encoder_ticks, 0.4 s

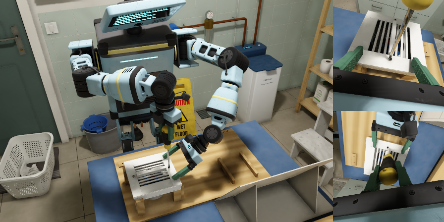R joints 114 0 -88 58 -80 98 -61, 525 23 295, 0 1 -100, 86 51 1, 33. L joints 116 21 -144 83 -147 -34 58, 526 32 131, 6 -85 -53, -100 -7 0, 110. Torso joints 502. Base. Camera 1322 -148 988, -79 17 -59, 24 97 -3
3340,2052,1046,2712,1134,3158,1349,33,3371,2283,415,2994,374,1657,2705,110,502,0,0,2048

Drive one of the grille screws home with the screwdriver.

3323,2047,1062,2706,1113,3165,899,0,3369,2279,410,2992,372,1660,2708,109,501,0,0,2048
